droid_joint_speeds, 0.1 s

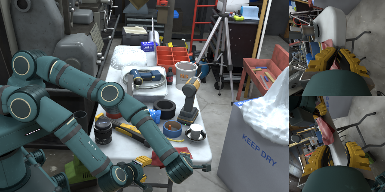R joints -38 94 -28 55 -85 -62 141, 559 324 9, -16 87 -46, 9 -45 -89, 40. L joints 26 85 33 35 -104 99 -141, 633 466 3, -40 72 -57, 28 -50 -82, 0. Torso joints 14. Camera 1095 -239 772, -60 62 -51, 70 72 4

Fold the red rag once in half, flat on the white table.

[0.00, 0.00, 0.00, 0.00, 0.00, 0.00, 0.00, 0.56, 0.00, 0.00, 0.00, 0.00, 0.00, 0.00, 0.00, 1.00, 0.000]
